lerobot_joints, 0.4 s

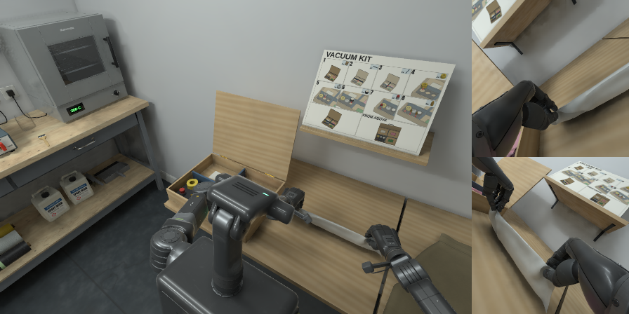R joints 85 74 -86 116 52 -14 32, 552 -229 91, 46 31 -83, 69 47 56, 0, tips 15 37 125, 19 51 126, 3 49 125, -13 47 122, -28 49 109. L joints 79 26 -73 116 18 -94 76, 553 42 89, 37 1 -93, -93 -1 -37, 0, tips 16 -37 125, 22 -51 126, 3 -50 126, -12 -47 122, -28 -49 109. Torso joints 188. Base. Camera -154 -212 903, 63 50 -60, 59 -81 -6
{"right_j1.pos": 84.9, "right_j2.pos": 74.3, "right_j3.pos": -85.9, "right_j4.pos": 115.6, "right_j5.pos": 52.0, "right_j6.pos": -14.4, "right_j7.pos": 31.8, "right_grip.pos": 0, "right_thumb_x.pos": 14.8, "right_thumb_y.pos": 36.5, "right_thumb_z.pos": 124.7, "right_index_x.pos": 18.7, "right_index_y.pos": 51.2, "right_index_z.pos": 125.7, "right_middle_x.pos": 3.3, "right_middle_y.pos": 48.8, "right_middle_z.pos": 124.9, "right_ring_x.pos": -12.8, "right_ring_y.pos": 47.1, "right_ring_z.pos": 121.6, "right_little_x.pos": -27.6, "right_little_y.pos": 48.5, "right_little_z.pos": 109.2, "left_j1.pos": 79.0, "left_j2.pos": 25.8, "left_j3.pos": -73.3, "left_j4.pos": 116.0, "left_j5.pos": 17.9, "left_j6.pos": -94.5, "left_j7.pos": 75.6, "left_grip.pos": 0, "left_thumb_x.pos": 16.3, "left_thumb_y.pos": -36.7, "left_thumb_z.pos": 124.6, "left_index_x.pos": 21.9, "left_index_y.pos": -51.2, "left_index_z.pos": 125.9, "left_middle_x.pos": 3.1, "left_middle_y.pos": -49.7, "left_middle_z.pos": 125.7, "left_ring_x.pos": -12.4, "left_ring_y.pos": -47.0, "left_ring_z.pos": 121.8, "left_little_x.pos": -27.8, "left_little_y.pos": -48.8, "left_little_z.pos": 109.2, "t1.pos": 187.7, "forward.pos": 0.0, "left.pos": 0.0, "turn_left.pos": 0.0}

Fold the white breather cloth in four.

{"right_j1.pos": 81.8, "right_j2.pos": 75.4, "right_j3.pos": -82.6, "right_j4.pos": 120.6, "right_j5.pos": 45.1, "right_j6.pos": -23.2, "right_j7.pos": 40.3, "right_grip.pos": 0, "right_thumb_x.pos": 17.6, "right_thumb_y.pos": 61.5, "right_thumb_z.pos": 114.8, "right_index_x.pos": 19.3, "right_index_y.pos": 35.6, "right_index_z.pos": 119.4, "right_middle_x.pos": 4.3, "right_middle_y.pos": 43.0, "right_middle_z.pos": 121.9, "right_ring_x.pos": -12.8, "right_ring_y.pos": 47.5, "right_ring_z.pos": 121.6, "right_little_x.pos": -27.5, "right_little_y.pos": 48.5, "right_little_z.pos": 109.2, "left_j1.pos": 78.5, "left_j2.pos": 26.1, "left_j3.pos": -73.6, "left_j4.pos": 118.2, "left_j5.pos": 21.1, "left_j6.pos": -96.8, "left_j7.pos": 76.8, "left_grip.pos": 0, "left_thumb_x.pos": 18.1, "left_thumb_y.pos": -60.8, "left_thumb_z.pos": 115.0, "left_index_x.pos": 19.6, "left_index_y.pos": -36.4, "left_index_z.pos": 119.7, "left_middle_x.pos": 4.2, "left_middle_y.pos": -42.8, "left_middle_z.pos": 122.2, "left_ring_x.pos": -12.4, "left_ring_y.pos": -46.4, "left_ring_z.pos": 121.7, "left_little_x.pos": -27.7, "left_little_y.pos": -48.8, "left_little_z.pos": 109.2, "t1.pos": 187.7, "forward.pos": 0.0, "left.pos": -0.2, "turn_left.pos": 0.0}
